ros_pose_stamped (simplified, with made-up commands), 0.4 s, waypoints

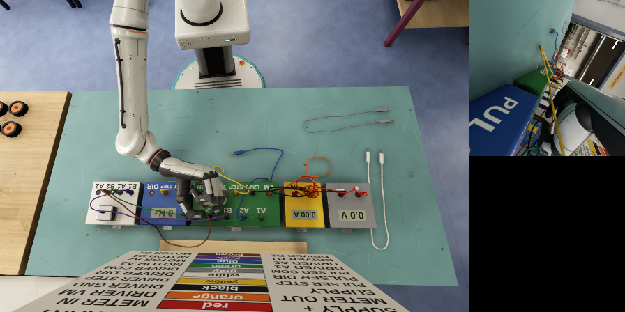R 874 1 86, 94 20 -27, -20 98 1, 2, tips 24 50 154, 25 84 157, 9 61 105, -14 57 94, -30 56 85. Base. Camera 933 100 774, -32 -2 -95, 8 100 -5
pose: {position: {x: 0.8736, y: 0.0011, z: 0.0861}, orientation: {x: -0.078, y: 0.794, z: 0.066, w: 0.600}}
gripper: {position: 0.0016}
thumb: {thumb_x: 0.0243, thumb_y: 0.0499, thumb_z: 0.1545}
index: {index_x: 0.0252, index_y: 0.0842, index_z: 0.1571}
middle: {middle_x: 0.0089, middle_y: 0.0614, middle_z: 0.1047}
ring: {ring_x: -0.0142, ring_y: 0.0572, ring_z: 0.0937}
little: {little_x: -0.0305, little_y: 0.0556, little_z: 0.0846}
base: {forward: 0.0000, left: 0.0000, turn_left: 0.000}

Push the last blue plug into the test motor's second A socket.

pose: {position: {x: 0.8475, y: -0.0045, z: 0.0924}, orientation: {x: -0.078, y: 0.793, z: 0.066, w: 0.600}}
gripper: {position: 0.0017}
thumb: {thumb_x: 0.0242, thumb_y: 0.0500, thumb_z: 0.1546}
index: {index_x: 0.0249, index_y: 0.0833, index_z: 0.1566}
middle: {middle_x: 0.0084, middle_y: 0.0615, middle_z: 0.1049}
ring: {ring_x: -0.0141, ring_y: 0.0575, ring_z: 0.0939}
little: {little_x: -0.0299, little_y: 0.0550, little_z: 0.0840}
base: {forward: 0.0000, left: 0.0001, turn_left: 0.000}
